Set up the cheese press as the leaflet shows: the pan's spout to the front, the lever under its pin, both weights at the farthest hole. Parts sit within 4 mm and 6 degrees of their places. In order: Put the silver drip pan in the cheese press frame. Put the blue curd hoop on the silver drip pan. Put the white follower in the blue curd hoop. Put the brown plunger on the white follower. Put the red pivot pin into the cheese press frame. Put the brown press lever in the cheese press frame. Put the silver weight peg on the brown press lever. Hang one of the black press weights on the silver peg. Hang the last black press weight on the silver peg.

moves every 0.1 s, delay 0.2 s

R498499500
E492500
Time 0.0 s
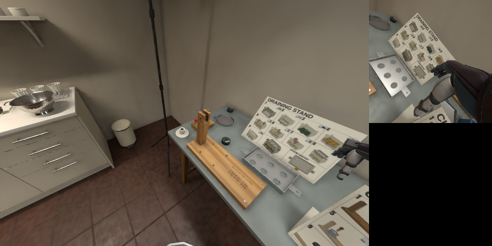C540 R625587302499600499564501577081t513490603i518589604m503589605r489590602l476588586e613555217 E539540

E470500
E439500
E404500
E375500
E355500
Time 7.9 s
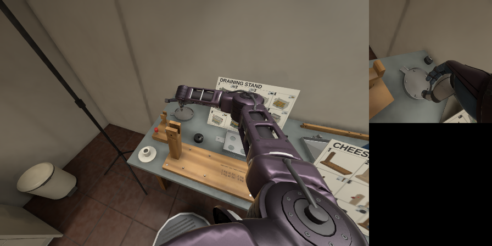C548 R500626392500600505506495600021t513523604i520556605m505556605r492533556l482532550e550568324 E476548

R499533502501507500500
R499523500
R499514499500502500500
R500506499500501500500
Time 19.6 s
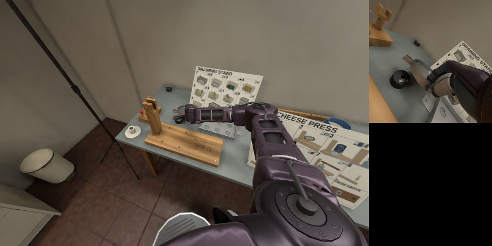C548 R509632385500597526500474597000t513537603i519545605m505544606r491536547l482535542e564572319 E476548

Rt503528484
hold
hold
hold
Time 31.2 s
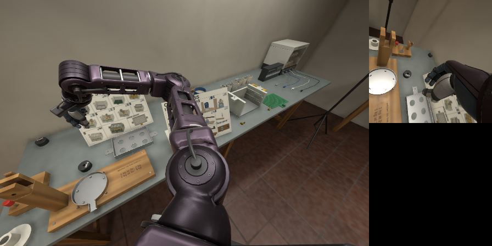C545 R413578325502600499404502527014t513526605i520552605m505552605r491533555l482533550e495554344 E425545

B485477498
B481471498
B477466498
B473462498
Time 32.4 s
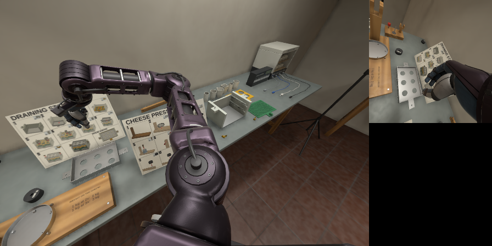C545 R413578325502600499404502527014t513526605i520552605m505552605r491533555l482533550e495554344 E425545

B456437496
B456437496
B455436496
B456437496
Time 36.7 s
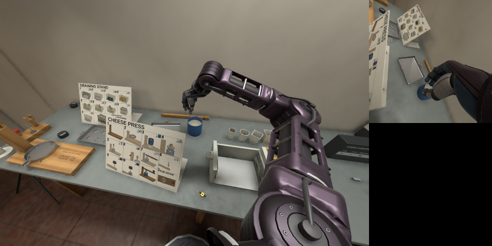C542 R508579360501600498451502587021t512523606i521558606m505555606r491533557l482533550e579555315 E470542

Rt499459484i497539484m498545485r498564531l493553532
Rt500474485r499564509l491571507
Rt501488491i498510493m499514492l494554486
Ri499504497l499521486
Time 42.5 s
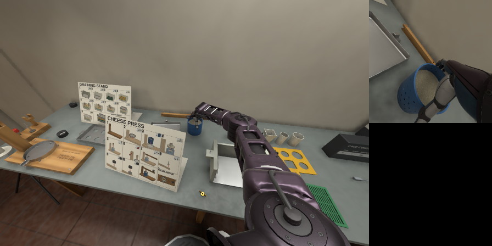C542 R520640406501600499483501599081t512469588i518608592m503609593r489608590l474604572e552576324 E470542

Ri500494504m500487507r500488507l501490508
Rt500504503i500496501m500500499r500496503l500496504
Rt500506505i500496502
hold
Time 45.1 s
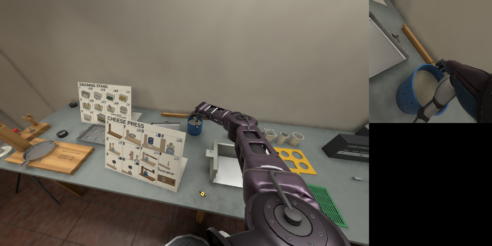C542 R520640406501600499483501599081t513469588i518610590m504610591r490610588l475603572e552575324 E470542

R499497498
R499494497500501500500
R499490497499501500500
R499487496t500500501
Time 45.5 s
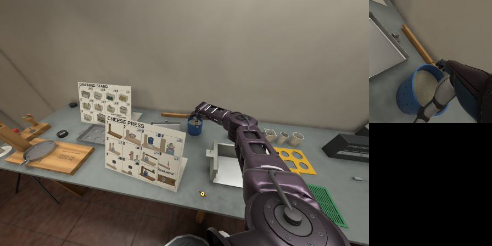C542 R520639406500600499483501599081t513469588i518610590m504610591r490611588l474605571e553575324 E470542

R499484495
R500484495
R500486496
R500491497
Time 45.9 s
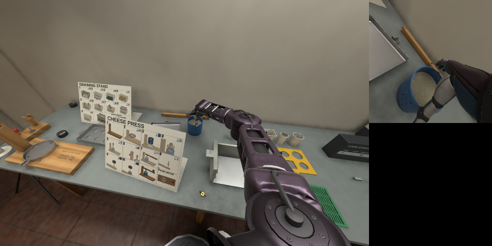C542 R520634405500600498484502599081t513469589i518610590m504610591r490611588l474605570e556572324 E470542

hold
hold
hold
Rt501504505i501495505m500495506r498495506l497494506
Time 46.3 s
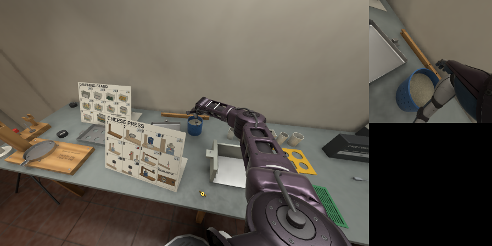C542 R520632404500600498484502599081t513469589i518610590m504610591r490611588l474605570e557571324 E470542

Rt500513511m500491507r499489508l499491510
Rt499521513i500486508m499488506r499485508l500492508
Rt497521509i500485507m500486505r500485507l501488509
Rt498527506i499485506m500488504r500484505l497487509
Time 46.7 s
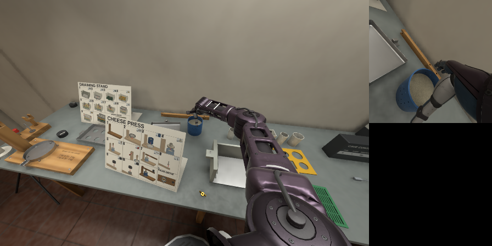C542 R520632404500600498484502599081t512484601i519600597m503600598r488598596l473595580e557571324 E470542

Rt500522503i500488505m500489504r500484504l496486508
Rt501514502i499489504m500489504r501484503l497485506
Ri500489503m500489503r501485502l498485505
Rt500502500i499491503m500490503r501487501l501485503
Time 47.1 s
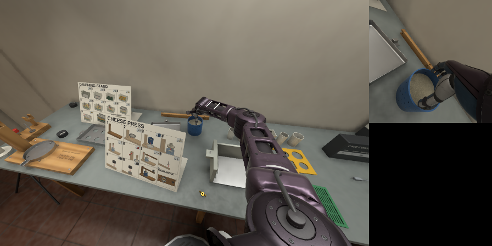C542 R520632404500600498484502599064t512508606i518584604m503585603r489578602l469577591e557571324 E470542

Rt500504499i500494501l503486502
Rt501507498l505487501
Rr500499500l505487499
Rt501504499l505487498
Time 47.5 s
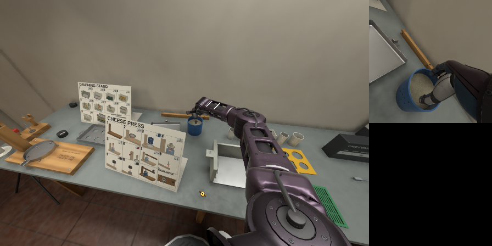C542 R520632404500600498484502599052t512513605i518576605m503577606r490568602l472561593e557571324 E470542

R499500498l505487497
R499502498l505488496
R499504498l505489495
R500505498l505489494
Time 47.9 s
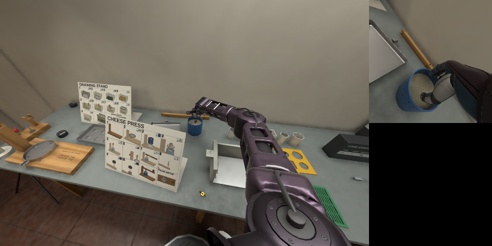C542 R520632404500600498484502599048t513516604i518576605m503577606r490568602l478544590e557571324 E470542

R500506498l505490493
R500506498l504492493
R500506498l502495494
R500506498l501496495
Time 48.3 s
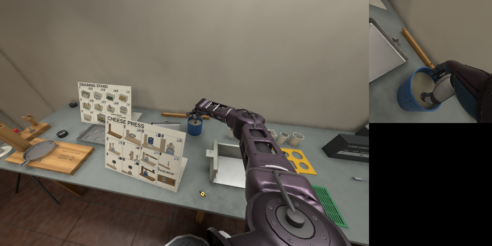C542 R520635404500600498484502599047t513517604i518576605m503577606r490568602l485530581e556573324 E470542

R499505498501499500500l501497495
R499505498l501498496
R500505498l501499496
R500506498l500499496
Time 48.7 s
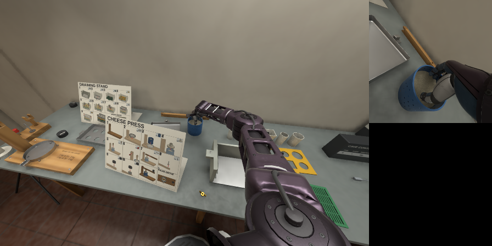C542 R520637404500600499483501599047t513517604i518576605m503577606r490568602l486527575e556574323 E470542

R500504498l500499496
Rl500500496
Rl500500496
Rl500500496
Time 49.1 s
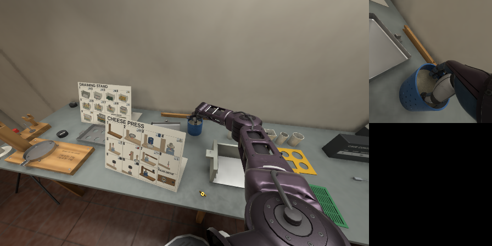C542 R520639404500600499483501599047t513517604i518576605m503577606r490568602l486526569e555575323 E470542

Rl500500496
Rt500489500i500501501m500511500r500510500l500500496
Rt500481501i500512498m500517498r500515499l500500496
Rt503476500i500513498m500517498r500516499l500500496
Rt507473496i501512497m500517496r500512499l500501496
Rt510468490i501508498m500517496r500509499l499501496
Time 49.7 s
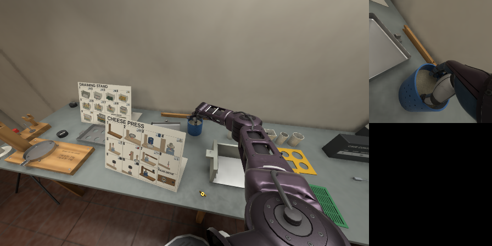C542 R520639404500600499483501599066t512507606i518586604m503584606r489582602l486526562e555575323 E470542

Rt513465487i501506498m500517495r499512497l499501497
Ri500507497m499517495r498516495
Rt509464486i500510496m497517495r497516495
Rt509464486i500511495m496517495r495516495
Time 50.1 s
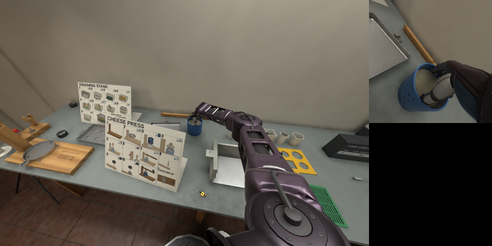C542 R520639404500600499483501599070t516506607i519591603m505586607r491584603l485527558e555575323 E470542

Rt509463485i500512494m495517495r494516495
hold
hold
R500497499
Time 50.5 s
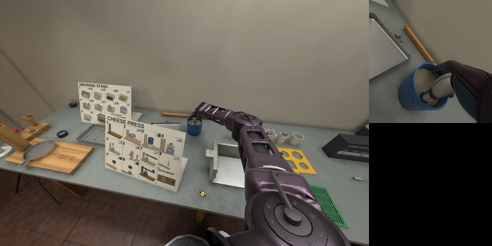C542 R520639404500600499483501599070t517508607i517592603m503589607r489586603l485527558e555575323 E470542

R500494499
R500490499
R499486499
R499485498
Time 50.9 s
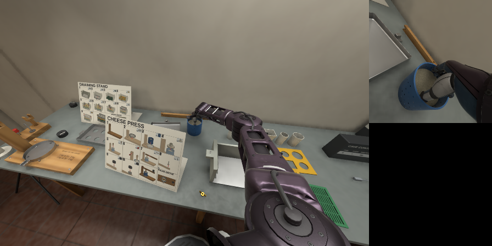C542 R520639404501600499483502599070t518509607i517592603m502589607r489587603l485527558e556574323 E470542

R499488498
R500492498
R500493498
hold
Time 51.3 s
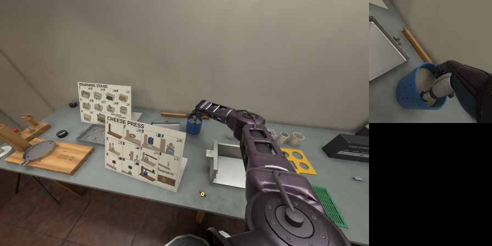C542 R520635404500600499483501599070t518508607i518592603m502589607r488587603l485527558e557573323 E470542

hold
hold
hold
hold
hold
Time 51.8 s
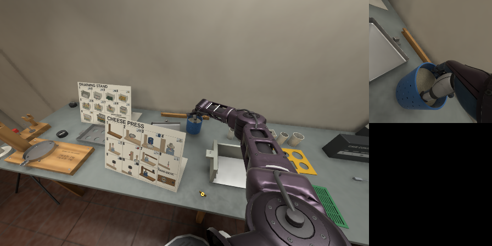C542 R520634404500600499483501599070t518508607i518592603m502589607r488587603l485527558e557572323 E470542

hold
hold
hold
R499496498
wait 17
R500494497e504503500
R500489497
R500481498
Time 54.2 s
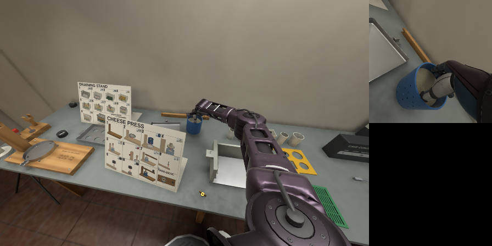C542 R520633403500600499483501599070t518508607i518592603m502589607r488587603l485527558e558571323 E470542

R500474499
R500468498
R500465498
R500462498
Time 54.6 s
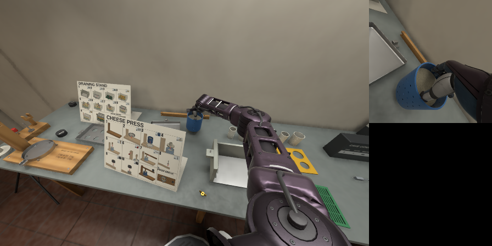C542 R521623403500600499483501599070t518508607i518592603m502589607r488587603l485527558e560568323 E470542

R500463498
R500463498
R500463499
R500462499
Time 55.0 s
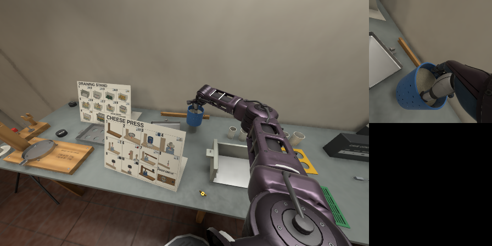C542 R521612404500600499483501599070t518508607i518592603m502589607r488587603l485527558e562563323 E470542

R500463498
R500466497
R500470497
R500478498
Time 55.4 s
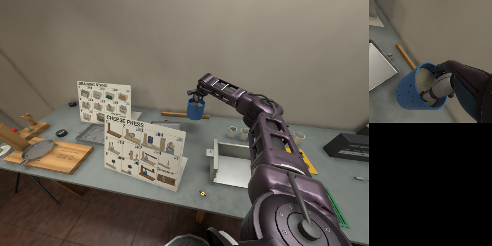C542 R521598404500600499483501599070t518508607i518592603m502589607r488587603l485527558e563558323 E470542

R500484498
hold
hold
hold
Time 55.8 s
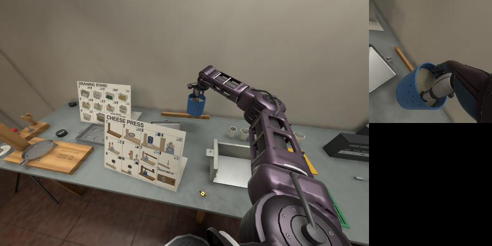C542 R521594404500600499483501599070t518508607i518592603m502589607r488587603l485527558e562556323 E470542

hold
B501502500
B502505499
B504509498
B505513497
B507517497
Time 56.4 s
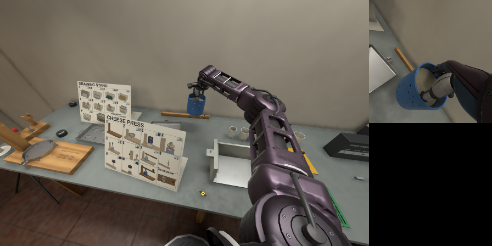C542 R521594404500600499483501599070t518508607i518592603m502589607r488587603l485527558e561556323 E470542

B509522496
B510525495
B512528494
B513532494
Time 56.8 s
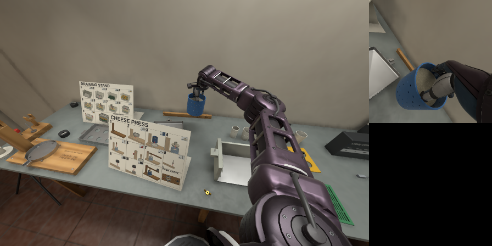C542 R521594404500600499483501599070t518508607i518592603m502589607r488587603l485527558e561556323 E470542

B515537493
B516539493
B518543492
B519546491
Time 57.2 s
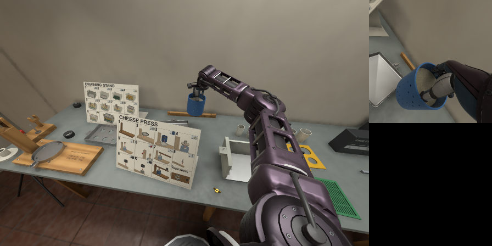C542 R521594404500600499483501599070t518508607i518592603m502589607r488587603l485527558e560556323 E470542

B520549490
B522551490
B523554490
B524557489
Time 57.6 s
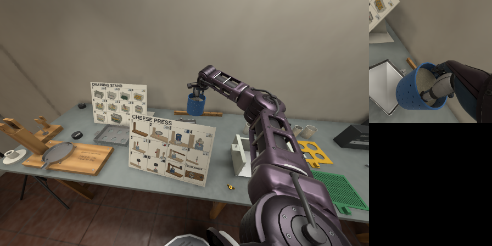C542 R521594404500600499483501599070t518508607i518592603m502589607r488587603l485527558e560556323 E470542

B524559489
B526562488
B527565488
B528566487
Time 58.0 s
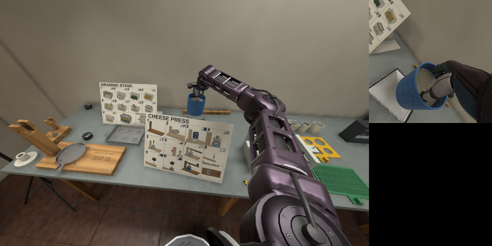C542 R521594404500600499483501599070t518508607i518592603m502589607r488587603l485527558e562556323 E470542

B529568487
B530570486
B530572486
B530573486
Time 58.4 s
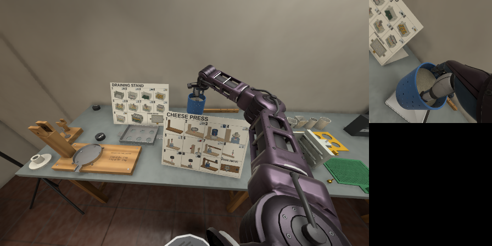C542 R521594404500600499483501599070t518508607i518592603m502589607r488587603l485527558e562556323 E470542

B530572487
R501497498500501501500 B531574486
B532574485
B532574485
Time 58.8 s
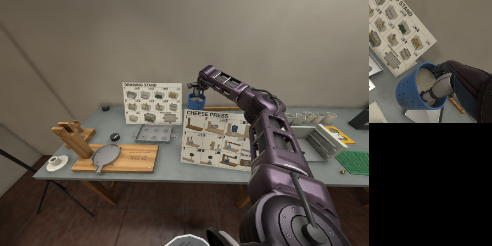C542 R521594404500600499483501599070t518508607i518592603m502589607r488587603l485527558e562556324 E470542

B532576485
B531575486
B531575486
B532575486
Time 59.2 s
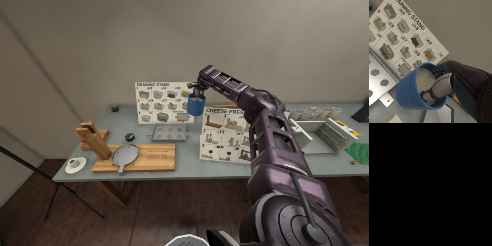C542 R521594404500600498484502599070t518508607i518592603m502589607r488587603l485527558e562556323 E470542

B532574486
B530571486
B530572486
B529570486
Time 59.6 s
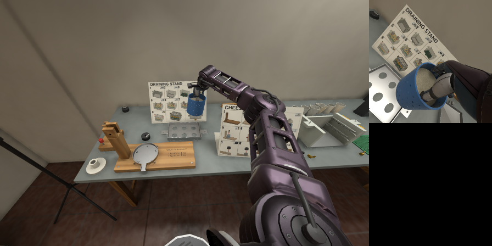C542 R521594404500600498484502599070t518508607i518592603m502589607r488587603l485527558e559556323 E470542

B529569487
R499496498 B528566487
B527565487
B527563488
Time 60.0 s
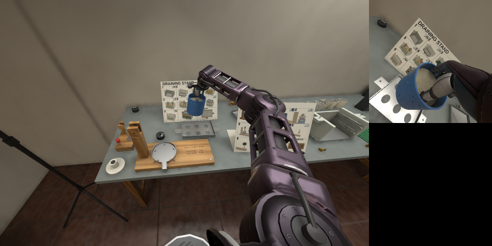C542 R521594404500600498484502599070t518508607i518592603m502589607r488587603l485527558e563556324 E470542

B526561488
B524558489
B523556489
B522553490
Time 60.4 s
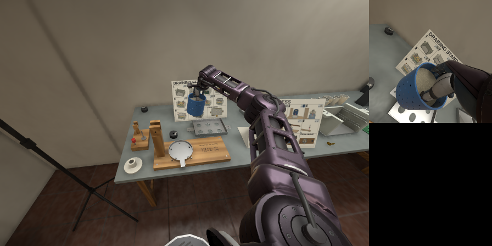C542 R521594404500600498484502599070t518508607i518592603m502589607r488587603l485527558e563556323 E470542

B521549491
B519546491
B518543492
B516540492
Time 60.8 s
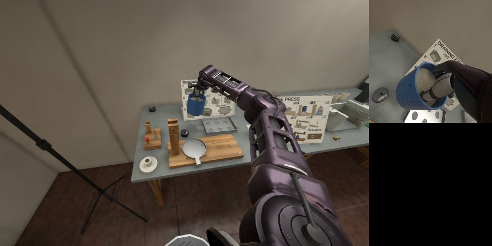C542 R521594404500600498484502599070t518508607i518592603m502589607r488587603l485527558e561556323 E470542

B515537493
B514534493
B512529495
B511526495
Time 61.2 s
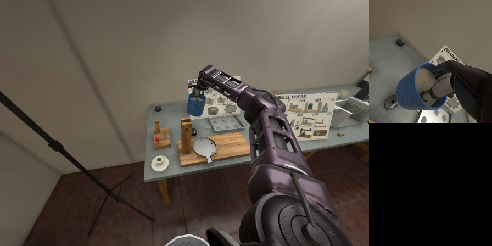C542 R521594404500600498484502599070t518508607i518592603m502589607r488587603l485527558e561556323 E470542

B509522496
B508518496
B506514497
B504510498
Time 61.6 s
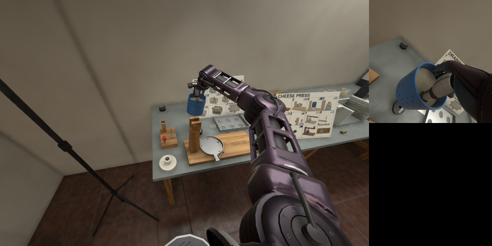C542 R521594404500600498484502599070t518508607i518592603m502589607r488587603l485527558e562556323 E470542

B502507499
hold
hold
hold
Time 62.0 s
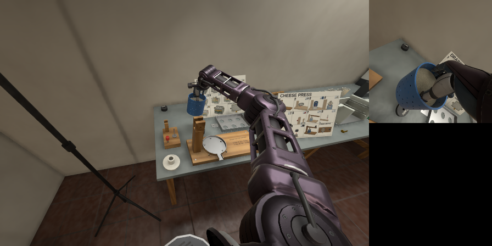C542 R521594404500600498484502599070t518508607i518592603m502589607r488587603l485527558e563556323 E470542

hold
hold
hold
hold
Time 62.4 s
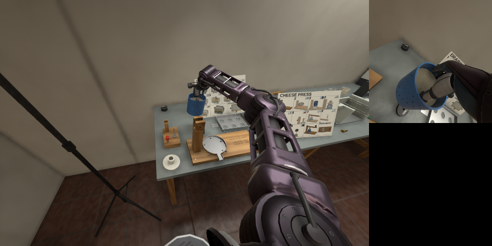C542 R521594404500600498484502599070t518508607i518592603m502589607r488587603l485527558e562556323 E470542

hold
R503498497
R508499496500499500500
R516500494501498499500
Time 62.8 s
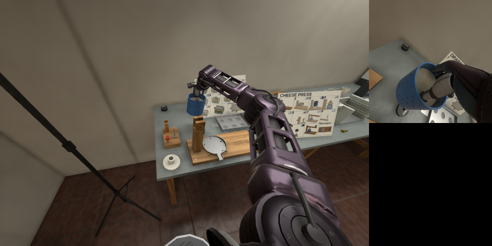C542 R522594403500600498484502599070t518508607i518592603m502589607r488587603l485527558e563556323 E470542

R525501493501497499500
R531502492501496499500
R536502492501495499500
R537503491501495499500
